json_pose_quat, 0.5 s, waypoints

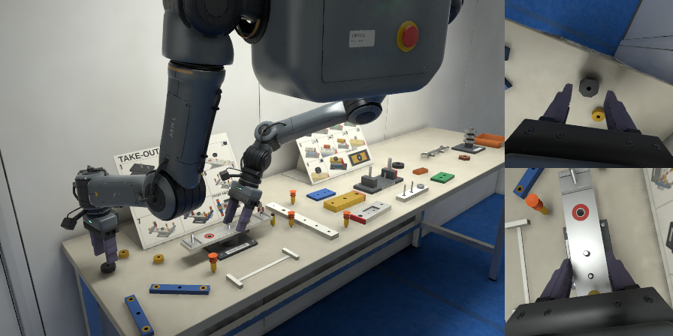R 400 56 68, -10 45 -89, 98 21 0, 56. L 435 423 57, 0 0 -100, 93 37 0, 54. Base. Camera -585 478 618, 85 -42 -33, -45 -89 -3
{"right": {"position": [0.400, 0.056, 0.068], "rotation": [0.183, -0.613, -0.754, -0.147], "gripper": 0.056}, "left": {"position": [0.435, 0.423, 0.057], "rotation": [0.002, 0.560, 0.829, 0.001], "gripper": 0.054}, "base": [0.000, 0.000, 0.000]}

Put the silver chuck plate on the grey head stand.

{"right": {"rotation": [0.184, -0.613, -0.754, -0.147], "gripper": 0.071}}
